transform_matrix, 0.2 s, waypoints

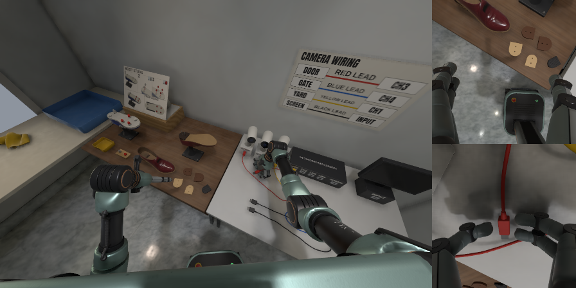R 565 -286 12, 3 18 -98, -94 -34 -9, 27, tips 0 -23 130, 12 21 131, -12 21 131. L 422 249 235, 42 0 -91, 0 -100 0, 126, tips 0 75 145, 12 -74 147, -12 -74 147. Base. Camera 132 -5 785, 65 -4 -76, -6 -100 0
right matrix: 0.349 -0.936 0.034 0.565 -0.924 -0.338 0.176 -0.286 -0.154 -0.093 -0.984 0.012; gripper: 0.027; thumb: 0.000 -0.023 0.130; index: 0.012 0.021 0.131; middle: -0.012 0.021 0.131
left matrix: 0.907 -0.001 0.422 0.422 0.000 -1.000 -0.001 0.249 0.422 0.001 -0.907 0.235; gripper: 0.126; thumb: 0.000 0.075 0.145; index: 0.012 -0.074 0.147; middle: -0.012 -0.074 0.147
base: 0.000 0.000 0.000

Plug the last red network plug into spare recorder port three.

right matrix: 0.349 -0.936 0.037 0.565 -0.925 -0.338 0.174 -0.286 -0.151 -0.095 -0.984 0.004; index: 0.012 0.022 0.131
left matrix: 0.907 -0.001 0.422 0.421 0.000 -1.000 -0.002 0.249 0.422 0.002 -0.907 0.235
